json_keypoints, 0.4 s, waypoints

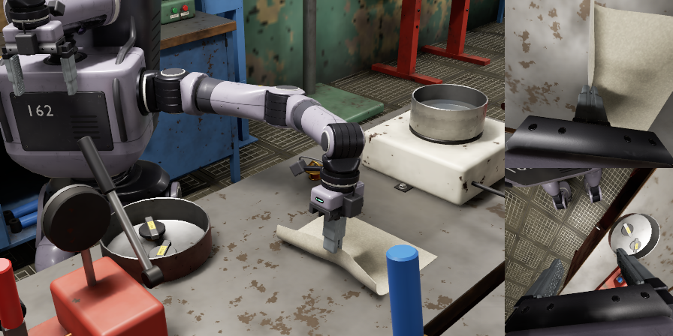R 335 66 325, 0 0 -100, 0 100 0, 94. L 458 612 54, 7 -7 -100, -71 70 -10, 2. Camera 1384 554 713, -88 -8 -47, -7 100 -4
{"right": {"points": [334.9, 65.6, 445.3, 334.9, 8.7, 325.3, 334.8, 122.7, 325.4]}, "left": {"points": [448.8, 620.1, 173.3, 449.8, 619.8, 52.8, 465.3, 604.5, 55.0]}}

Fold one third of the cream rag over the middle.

{"right": {"points": [334.7, 65.7, 445.4, 334.7, 8.9, 325.3, 334.6, 122.9, 325.5]}, "left": {"points": [427.9, 640.9, 174.2, 442.8, 627.0, 55.5, 456.6, 613.4, 60.5]}}
